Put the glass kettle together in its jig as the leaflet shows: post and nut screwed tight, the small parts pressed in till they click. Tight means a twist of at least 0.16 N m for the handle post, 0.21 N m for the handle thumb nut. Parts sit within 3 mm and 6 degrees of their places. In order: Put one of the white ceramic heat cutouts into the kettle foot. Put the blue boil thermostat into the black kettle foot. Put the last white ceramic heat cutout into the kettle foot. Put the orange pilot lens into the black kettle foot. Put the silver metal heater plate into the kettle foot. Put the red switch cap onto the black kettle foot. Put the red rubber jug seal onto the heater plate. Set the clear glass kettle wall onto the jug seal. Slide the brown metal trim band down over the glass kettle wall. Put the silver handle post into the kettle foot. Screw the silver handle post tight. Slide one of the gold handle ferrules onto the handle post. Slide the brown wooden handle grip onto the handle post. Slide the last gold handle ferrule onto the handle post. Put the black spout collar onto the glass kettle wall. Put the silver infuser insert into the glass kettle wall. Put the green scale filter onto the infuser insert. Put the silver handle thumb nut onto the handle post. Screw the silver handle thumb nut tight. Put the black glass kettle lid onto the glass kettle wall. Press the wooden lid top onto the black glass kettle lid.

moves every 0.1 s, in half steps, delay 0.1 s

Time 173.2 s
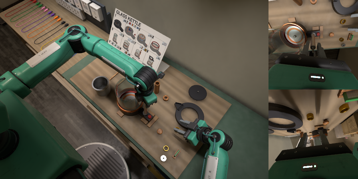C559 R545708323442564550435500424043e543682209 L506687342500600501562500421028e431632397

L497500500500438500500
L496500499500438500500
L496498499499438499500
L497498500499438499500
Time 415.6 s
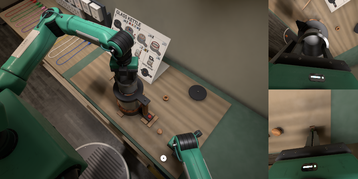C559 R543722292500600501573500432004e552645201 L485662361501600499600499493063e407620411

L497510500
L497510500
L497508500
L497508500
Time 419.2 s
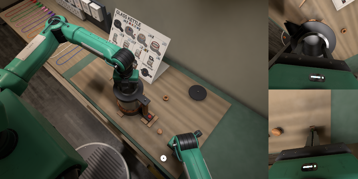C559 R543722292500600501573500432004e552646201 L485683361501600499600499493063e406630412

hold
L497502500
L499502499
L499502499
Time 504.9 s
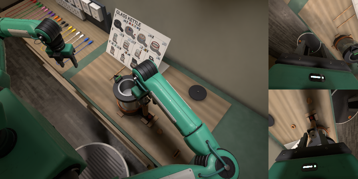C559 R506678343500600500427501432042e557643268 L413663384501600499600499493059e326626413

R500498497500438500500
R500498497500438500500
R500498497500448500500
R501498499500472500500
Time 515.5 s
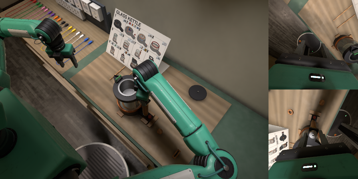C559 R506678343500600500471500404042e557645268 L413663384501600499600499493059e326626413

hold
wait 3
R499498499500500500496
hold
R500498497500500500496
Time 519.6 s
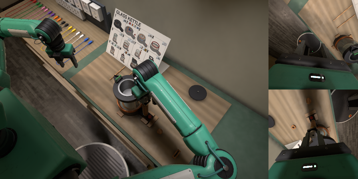C559 R506678343500600501410501456027e556646268 L413663384501600499600499493059e326626413

R500498497500582500500
R500498497500580500500
R500498497501580499500
R500498497501580499500
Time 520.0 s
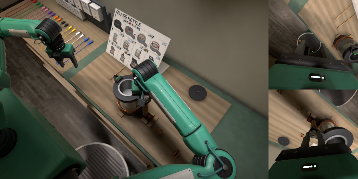C559 R506678343501600501401501515027e556646268 L413663384501600499600499493059e326626413

R500498497500582500500
R500498497500582500500
R500498497500582500500
R500498497500580500500
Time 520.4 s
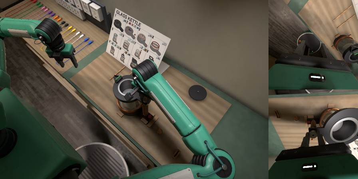C559 R506678343501600500427501568027e556647269 L413663384501600499600499493059e326626413

R500498497500580500500
R500498497500582500500
R500498497500582500500
R500498497500580500500
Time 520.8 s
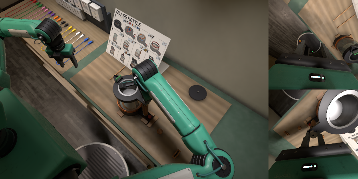C559 R506678343501600499478501597027e556648269 L413663384501600499600499493059e326626413

R500498497500580500500
R500498497501566499500
R500498497501536499500
R500498497500510500500
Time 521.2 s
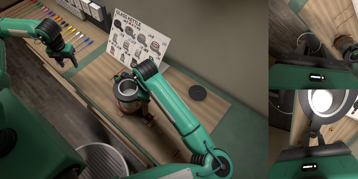C559 R506678342501600499529500596027e555649269 L413663384501600499600499493059e326626413

hold
hold
R500498497500500500515
hold
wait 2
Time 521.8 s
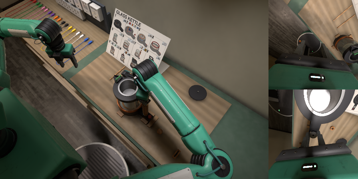C559 R506678342501600499530500595027e555649269 L413663384501600499600499493059e326626413

hold
hold
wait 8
R500500497500488500500
R500500497500464500500
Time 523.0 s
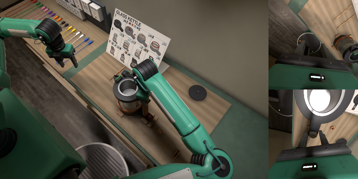C559 R506678342501600499529501596042e555649269 L413663384501600499600499493059e326626413

R500498497500446500500
R499498499500438500500
R499498499500438500500
R500498497500438500500
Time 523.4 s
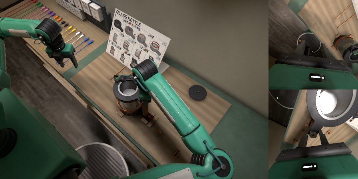C559 R506678342501600499490501599042e556648269 L413663384501600499600499493059e326626413

R500498497500438500500
R500498497500436500500
R499498499501438501500
R499498499501438501500
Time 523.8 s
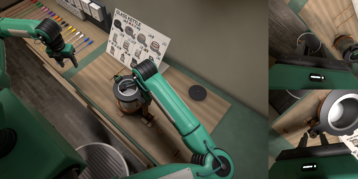C559 R506678343501600499446501584042e556648269 L413663384501600499600499493059e326626413

R500498497500438500500
R500498497500438500500
R500498497500438500500
R500498497500438500500
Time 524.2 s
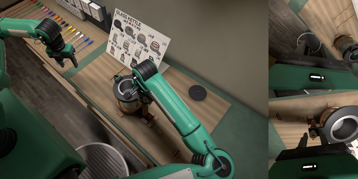C559 R506678343501600500414501552042e556647269 L413663384501600499600499493059e326626413

R500498497500436500500
R500498497500438500500
R500500497500438500500
R499500499500438500500
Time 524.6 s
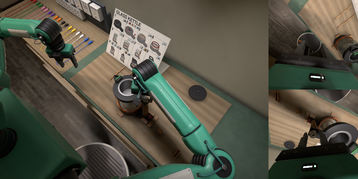C559 R506678343501600500400501507042e556647269 L413663384501600499600499493059e326626413

R499498499500438500500
R500498497500438500500
R500498497500436500500
R500500497501436501500
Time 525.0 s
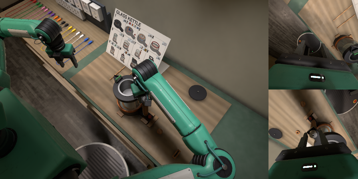C559 R506678343501600500408501462042e556646268 L413663384501600499600499493059e326626413

R500500497501438501500
R500498497500438500500
R500498497500438500500
R500498497500438500500
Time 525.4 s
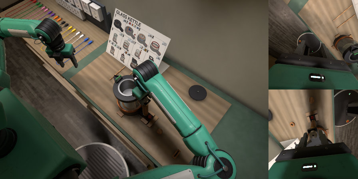C559 R506678343500600501435501424042e556646268 L413663384501600499600499493059e326626413

R500498497500438500500
R499498499500448500500
R499500499500472500500
hold
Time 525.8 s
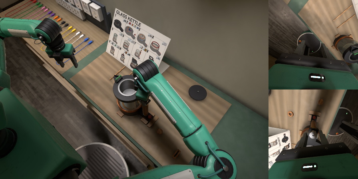C559 R506678343500600501470501405042e556646268 L413663384501600499600499493059e326626413

hold
hold
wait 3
R499498499500500500496
hold
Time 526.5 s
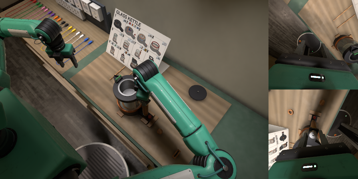C559 R506678343500600501470500405038e556646268 L413663384501600499600499493059e326626413

R500498497500500500496
hold
R500498497500500500496
hold
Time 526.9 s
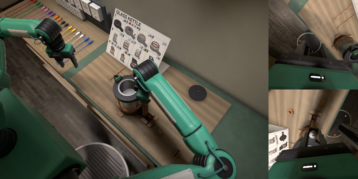C559 R506678343500600500470500405030e556646268 L413663384501600499600499493059e326626413

R500498497500500500496
hold
R500498497501500499496
hold
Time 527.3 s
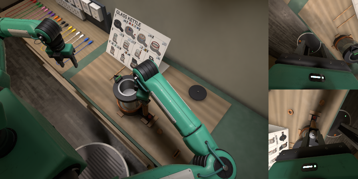C559 R506678343500600500470500405027e556646268 L413663384501600499600499493059e326626413

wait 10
R500498497500500500500
hold
hold
hold
hold
hold
hold
hold
hold
R499498499500516500500
R499498499501546501500
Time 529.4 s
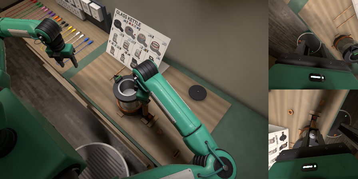C559 R506678343500600500466500406027e556646268 L413663384501600499600499493059e326626413

R500498497501570501500
R500498497501580501500
R500498497500582500500
R500498497500580500500
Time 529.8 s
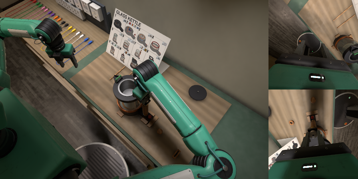C559 R506678343500600501422500438027e556647268 L413663384501600499600499493059e326626413

R500498497500580500500
R500498497500582500500
R500498497500582500500
R500498497500580500500
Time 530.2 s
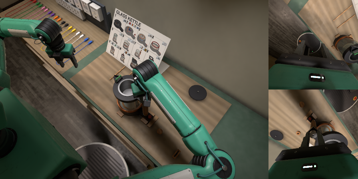C559 R506678343500600501400500493027e556648268 L413663384501600499600499493059e326626413

R500498497500580500500
R500498497501580499500
R500498497501580499500
R500498497500582500500
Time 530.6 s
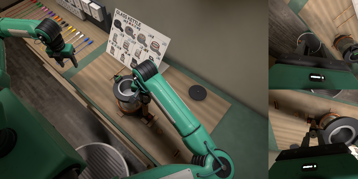C559 R506678343501600501413501550027e556648269 L413663384501600499600499493059e326626413

R500498497500582500500
R500498497500580500500
R500498497500580500500
R500498497500582500500
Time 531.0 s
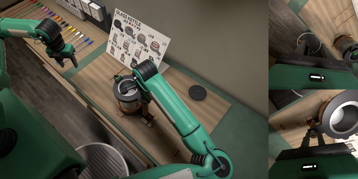C559 R506678343501600500457501590027e555649269 L413663384501600499600499493059e326626413

R500498497500582500500
R500498497501580499500
R500498497501580499500
R500498497500566500500
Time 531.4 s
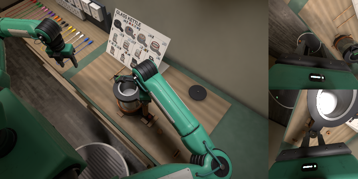C559 R506678342501600500515500599027e555650269 L413663384501600499600499493059e326626413

R500498497500536500500
hold
hold
R500498497500500500515
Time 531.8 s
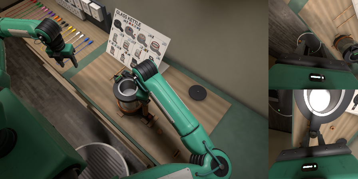C559 R506678342501600499530500595027e555650270 L413663384501600499600499493059e326626413

hold
hold
hold
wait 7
R500498497500488500500
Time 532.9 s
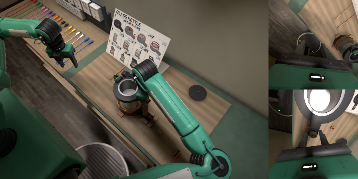C559 R506678342501600499530500595042e555650270 L413663384501600499600499493059e326626413

R500498497500464500500
R500500497500446500500
R499500499500438500500
R499498499500438500500
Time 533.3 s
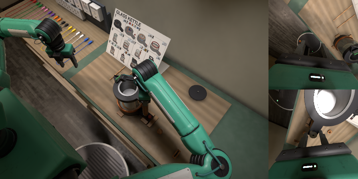C559 R506678342501600499496501600042e555650270 L413663384501600499600499493059e326626413

R499498499500438500500
R500498497500436500500
R500498497500436500500
R500498497500438500500
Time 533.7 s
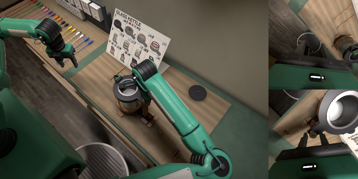C559 R506678343502600500451501587042e555649269 L413663384501600499600499493059e326626413

R500500497500438500500
R500500497500438500500
R500498497500438500500
R500498497501438501500
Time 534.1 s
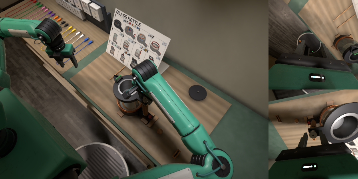C559 R506678343502600500417501556042e556649269 L413663384501600499600499493059e326626413

R500498497501438501500
R500498497500438500500
R500498497500438500500
R500498497500436500500
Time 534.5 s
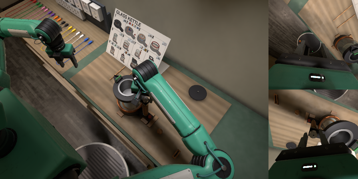C559 R506678343501600501401501513042e556648268 L413663384501600499600499493059e326626413

R500498497500438500500
R500498497500438500500
R500498497500438500500
R499498499500438500500
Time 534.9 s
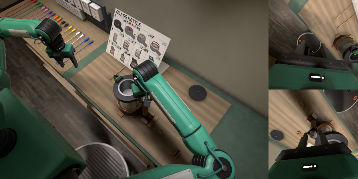C559 R506678343500600501405501468042e556648268 L413663384501600499600499493059e326626413

R499500499500436500500
R500500497500436500500
R500498497500438500500
R500498497500438500500
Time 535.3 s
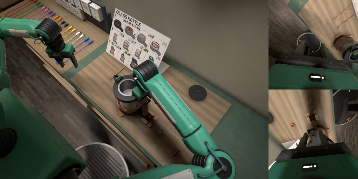C559 R506678343500600501430501428042e556647268 L413663384501600499600499493059e326626413

R500498497500438500500
R500498497500438500500
R499498499500450500500
R499498499500474500500
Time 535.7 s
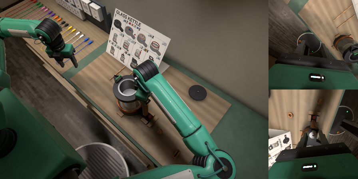C559 R506678343500600501467500406042e556647268 L413663384501600499600499493059e326626413

hold
hold
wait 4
R500500497500500500496
hold
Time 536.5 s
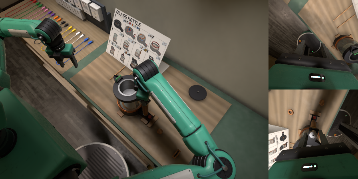C559 R506678343500600500470500405042e556647268 L413663384501600499600499493059e326626413

hold
hold
hold
R499498499500500500496
hold
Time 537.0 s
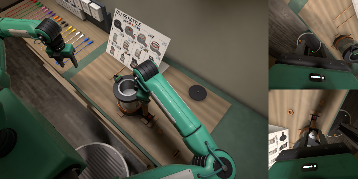C559 R506678343500600500470500405034e556647268 L413663384501600499600499493059e326626413

R500498497500500500496
hold
R500498497500500500496
hold
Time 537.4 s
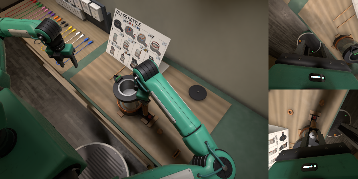C559 R506678343499600500470500405027e556647268 L413663384501600499600499493059e326626413

R499498499500500500496
hold
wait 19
R500498497503516500500
R500498497503546500500
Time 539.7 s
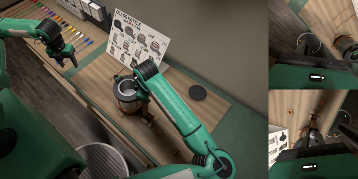C559 R506678343500600500466500406027e556647268 L413663384501600499600499493059e326626413

R500498497500570500500
R499498499500580500500
R500498497500582500500
R500498497501582499500
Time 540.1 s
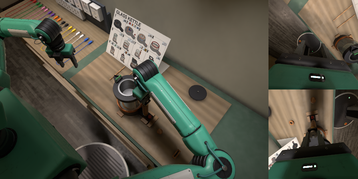C559 R506678343500600501421500438027e556648268 L413663384501600499600499493059e326626413

R500498497501580499500
R500498497500580500500
R500498497500580500500
R500498497501580499500
